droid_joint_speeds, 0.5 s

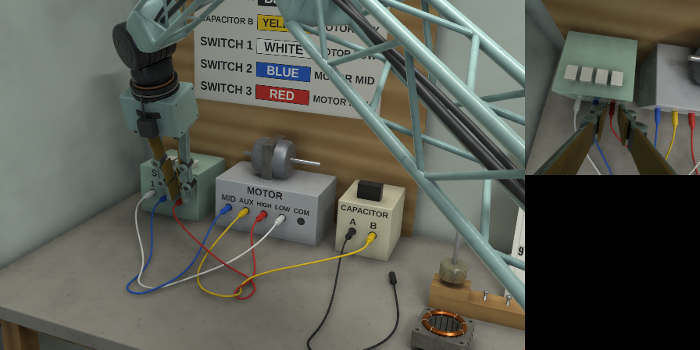R joints 36 58 58 -19 54 64, 852 -709 80, 0 -32 -95, -100 0 -1, 24. Torso joints 9. Camera 235 326 545, 36 -87 -34, -92 -39 3

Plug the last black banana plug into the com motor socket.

[0.11, -0.26, 0.50, 0.08, -0.20, -0.23, 0.86, 0.000]
